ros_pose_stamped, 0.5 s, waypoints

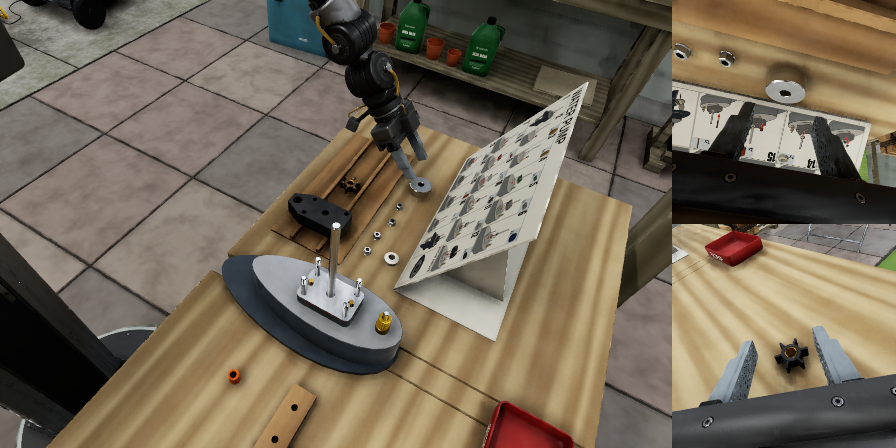R 618 -289 862, 68 60 -43, 66 -75 0, 57. L 566 561 868, 61 -11 -78, 17 99 0, 58. Base. Camera 602 -128 1468, -18 61 -77, 94 34 5
right_pose: {position: {x: 0.6183, y: -0.2889, z: 0.8625}, orientation: {x: -0.790, y: -0.300, z: -0.500, w: 0.190}}
right_gripper: {position: 0.0570}
left_pose: {position: {x: 0.5663, y: 0.5611, z: 0.8682}, orientation: {x: 0.082, y: 0.941, z: -0.028, w: 0.327}}
left_gripper: {position: 0.0575}
base: {forward: 0.0000, left: 0.0000, turn_left: 0.000}

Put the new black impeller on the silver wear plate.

right_pose: {position: {x: 0.6289, y: -0.2815, z: 0.8266}, orientation: {x: -0.776, y: -0.336, z: -0.490, w: 0.213}}
right_gripper: {position: 0.0539}
left_pose: {position: {x: 0.5668, y: 0.5612, z: 0.8679}, orientation: {x: 0.082, y: 0.941, z: -0.029, w: 0.327}}
left_gripper: {position: 0.0581}
